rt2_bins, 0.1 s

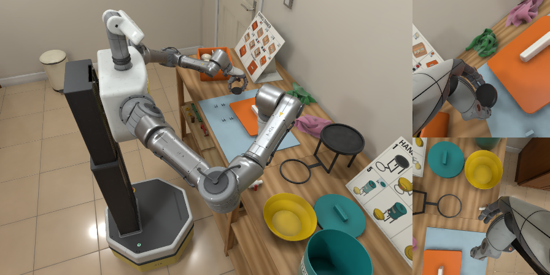R 539 -314 1134, 36 64 -68, -23 -64 -73, 68, tips 12 8 134, 26 93 136, 7 93 135, -11 43 71. L 631 236 920, 0 0 -100, -100 0 0, 53, tips 13 -14 134, 26 -84 135, 7 -83 135, -12 -46 60. Base. Camera 83 -1002 1919, 20 66 -72, 96 -28 0

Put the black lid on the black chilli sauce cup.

0 128 128 128 128 128 128 88 128 128 128 128 128 128 128 128 128 128 128 128 128 133 141 129 127 132 161 128 128 128 128 128 128 128 128 128 128 128 128 128 128 128
